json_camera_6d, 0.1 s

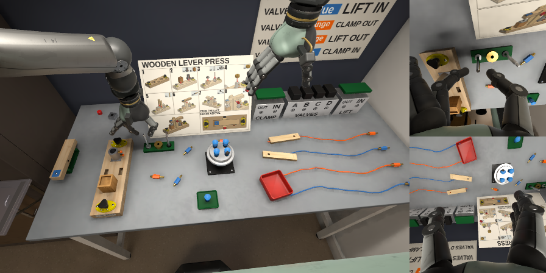R 189 -137 512, 0 62 79, -100 7 -6, 126, tips 0 -75 145, 23 74 147, 0 74 147, -23 74 147. L -222 -15 718, 0 62 79, 99 8 -7, 32, tips 0 26 145, 23 -102 129, 0 -24 147, -23 -102 129. Base. Camera 660, 0 -62 -79
{"right": {"position": [0.189, -0.137, 0.512], "rotation": [0.090, 0.784, -0.614, -0.996, 0.071, -0.056], "gripper": 0.126, "thumb": [0.000, -0.075, 0.145], "index": [0.023, 0.074, 0.147], "middle": [0.000, 0.074, 0.147], "ring": [-0.023, 0.074, 0.147]}, "left": {"position": [-0.222, -0.015, 0.718], "rotation": [0.107, -0.783, 0.612, 0.994, 0.083, -0.067], "gripper": 0.032, "thumb": [0.000, 0.026, 0.145], "index": [0.023, -0.102, 0.129], "middle": [0.000, -0.024, 0.147], "ring": [-0.023, -0.102, 0.129]}, "base": [0.000, 0.000, 0.000]}

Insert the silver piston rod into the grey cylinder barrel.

{"right": {"position": [0.189, -0.137, 0.512], "rotation": [0.090, 0.785, -0.613, -0.996, 0.071, -0.055], "gripper": 0.126, "thumb": [0.000, -0.075, 0.145], "index": [0.023, 0.074, 0.147], "middle": [0.000, 0.074, 0.147], "ring": [-0.023, 0.074, 0.147]}, "left": {"position": [-0.222, -0.010, 0.724], "rotation": [0.107, -0.783, 0.612, 0.994, 0.083, -0.067], "gripper": 0.023, "thumb": [0.000, 0.021, 0.145], "index": [0.023, -0.103, 0.129], "middle": [0.000, -0.019, 0.147], "ring": [-0.023, -0.102, 0.129]}, "base": [0.000, 0.000, 0.000]}
